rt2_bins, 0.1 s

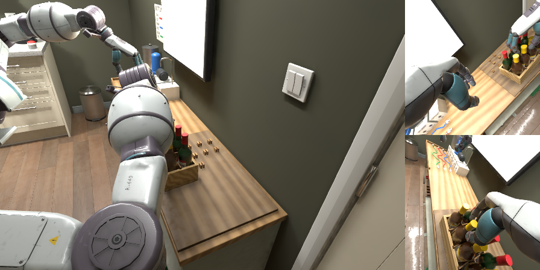R 608 248 963, 4 5 -100, 42 91 6, 34, tips 21 30 153, 30 85 155, 6 84 155. L 492 520 1066, 1 0 -100, -100 2 -1, 32, tips 21 -31 153, 30 -84 155, 6 -84 154. Base. Camera 636 -504 1397, 16 83 -54, 99 -17 4

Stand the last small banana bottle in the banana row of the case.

0 128 128 134 128 128 128 182 128 127 128 128 128 128 128 129 128 128 128 128 128 128 128 185 128 128 128 128 128 128 128 128 128 128 128 128
